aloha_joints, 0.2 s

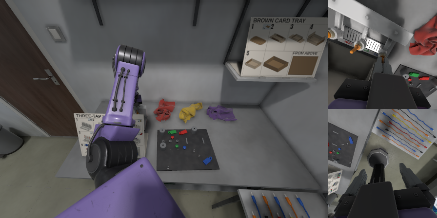R joints 168 33 40 112 -3 -99 76, 392 -162 492, 0 0 -100, 0 -100 0, 94. L joints 133 37 -50 89 39 -46 -1, 300 664 163, 0 0 -100, 91 -41 0, 6. Torso joints 824. Base. Head 53 45. Camera 99 65 782, 42 56 -71, 80 -60 0
[2.325, 0.649, -0.864, 1.549, 0.677, -0.795, -0.018, 0.06, 2.930, 0.580, 0.701, 1.956, -0.056, -1.721, 1.318, 1.00, 0.824, 0.000, 0.000, 0.000, 0.928, 0.791]

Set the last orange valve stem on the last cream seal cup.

[2.325, 0.649, -0.864, 1.549, 0.677, -0.795, -0.018, 0.23, 2.930, 0.580, 0.701, 1.957, -0.055, -1.721, 1.318, 1.00, 0.824, 0.000, 0.000, 0.000, 0.927, 0.791]
